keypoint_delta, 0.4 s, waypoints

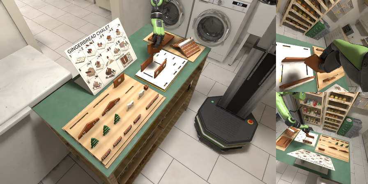R 96 626 849, -24 96 -13, 29 -6 -96, 2, tips 15 37 124, 23 54 126, 5 54 125, -10 43 55. Base. Camera 836, -1 78 62, 100 1 0

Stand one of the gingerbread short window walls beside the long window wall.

R475517451505501528485502536t503523491i497486494m500492496r500500500 B500500500
